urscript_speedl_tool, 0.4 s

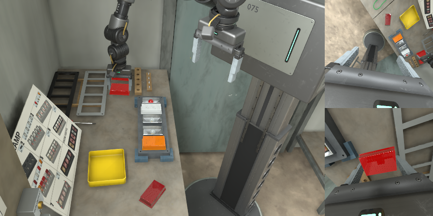R -158 900 1162, 0 100 -1, -100 0 1, 90. L 161 426 657, 0 100 0, -70 0 71, 110. Base. Camera 967, 4 66 75, 100 -6 0

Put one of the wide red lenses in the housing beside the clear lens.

speedl(in_tool([0.056, -0.046, -0.068, 0.00, -0.01, -0.03]), a=5) # right
rq_move(61) # right
speedl(in_tool([0.000, 0.000, 0.000, 0.00, 0.00, 0.00]), a=5) # left
rq_move(0) # left
set_base([0.000, 0.000, 0.000])
